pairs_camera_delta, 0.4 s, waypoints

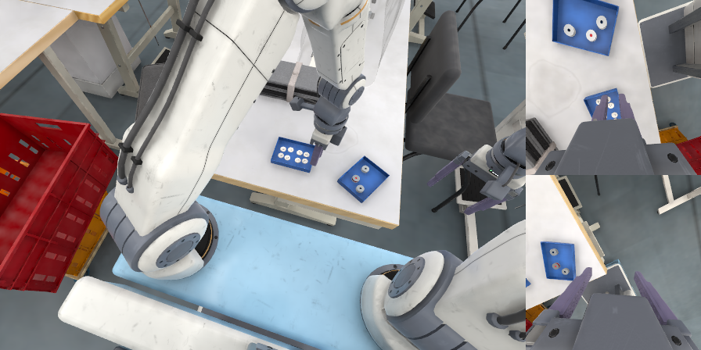R 421 45 554, 0 47 88, 66 66 -35, 80. L 143 -48 664, 1 47 88, -49 77 -41, 20. Camera 642, 0 -47 -88

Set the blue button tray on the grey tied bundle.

R: position x=+0 y=+0 z=+0 rotation rx=+0.0 ry=+0.1 rz=-0.1 grip=+1 | L: position x=-80 y=-16 z=+7 rotation rx=-0.1 ry=-5.5 rz=-9.7
